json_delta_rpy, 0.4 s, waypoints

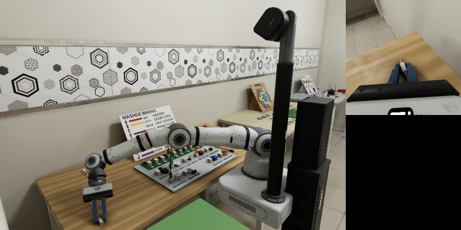R 340 693 836, -65 29 -71, 41 91 0, 20. Base. Camera -384 958 1415, 72 -65 -25, -68 -73 -3

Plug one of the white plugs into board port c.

{"arm": {"position": {"x": -0.6, "y": 0.5, "z": -1.3}, "rotation": {"roll": -0.1, "pitch": 0.0, "yaw": 0.5}, "grip": 0.00}, "base": {"forward": -0.2, "left": 0.0, "turn_left": 0.0}}
